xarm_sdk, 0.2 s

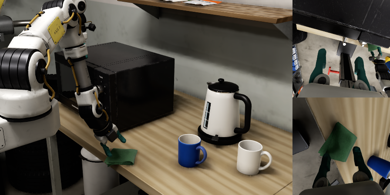R 411 -60 915, 48 0 -88, 88 0 48, 56. L 467 255 1184, 0 0 -100, 0 -100 0, 72. Camera -245 -1018 1552, 60 71 -36, 77 -64 0
right.set_servo_cartesian([411.0, -59.9, 914.8, 151.5, 0.0, 89.9])
right.set_gripper_position(667)
left.set_servo_cartesian([467.1, 255.0, 1184.2, 179.9, 0.2, 0.1])
left.set_gripper_position(850)

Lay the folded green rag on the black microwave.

right.set_servo_cartesian([394.6, -58.1, 913.0, 141.6, 0.2, 89.9])
right.set_gripper_position(726)
left.set_servo_cartesian([467.1, 255.1, 1184.4, 180.0, 0.1, 0.1])
